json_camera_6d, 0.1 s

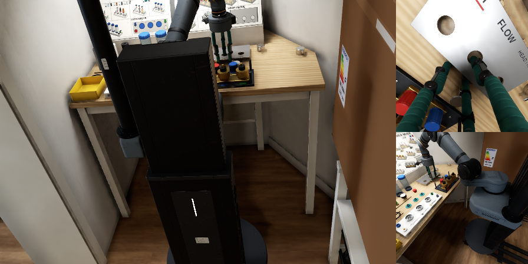R 123 -354 1731, 15 79 60, 10 -62 78, 47. Base. Camera 1632, -15 -78 -60
{"arm": {"position": [0.123, -0.354, 1.731], "rotation": [-0.983, 0.057, 0.175, 0.103, -0.616, 0.781], "gripper": 0.047}, "base": [0.000, 0.000, 0.000]}

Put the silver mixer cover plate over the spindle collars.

{"arm": {"position": [0.123, -0.354, 1.731], "rotation": [-0.983, 0.057, 0.175, 0.103, -0.616, 0.781], "gripper": 0.030}, "base": [0.000, 0.000, 0.000]}
